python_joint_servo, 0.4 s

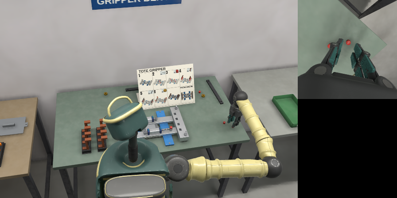R joints 129 97 61 105 87 100 74, 528 -720 58, 0 0 -100, -91 -41 1, 34. Torso joints 541. Base. Camera -804 13 1568, 73 -8 -68, -9 -100 2
arm.servo_j([2.243, 1.697, 1.061, 1.825, 1.521, 1.749, 1.292])
arm.gripper.move(0.034)
torso.move(0.541)
base.move(0.000, 0.000, 0.000)

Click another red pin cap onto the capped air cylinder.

arm.servo_j([2.241, 1.699, 1.057, 1.818, 1.520, 1.743, 1.283])
